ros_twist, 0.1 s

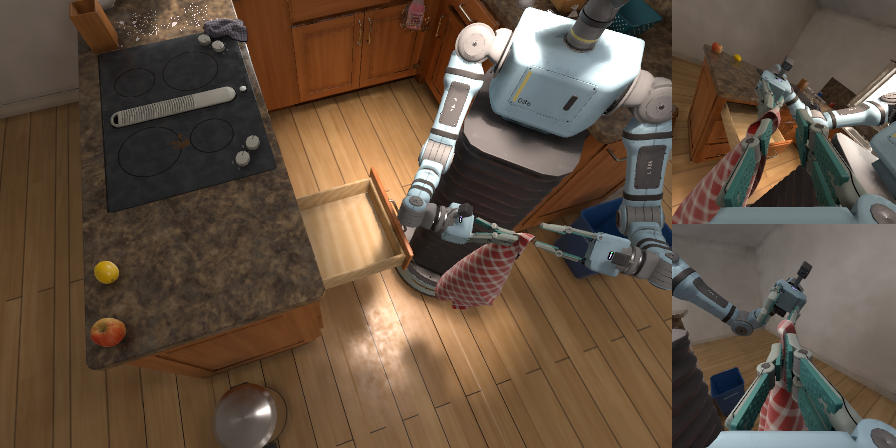R 421 42 1173, -19 98 -5, 98 19 -5, 4. L 401 115 1205, 3 -99 -17, -82 -12 56, 30. Camera 923 -159 1970, -39 -20 -90, -45 89 0

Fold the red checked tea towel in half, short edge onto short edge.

right_twist: {linear: {x: 0.000, y: 0.000, z: 0.000}, angular: {x: 0.00, y: 0.00, z: 0.00}}
right_gripper: {position: 0.005}
left_twist: {linear: {x: 0.001, y: -0.040, z: -0.009}, angular: {x: 0.00, y: 0.00, z: 0.00}}
left_gripper: {position: 0.030}
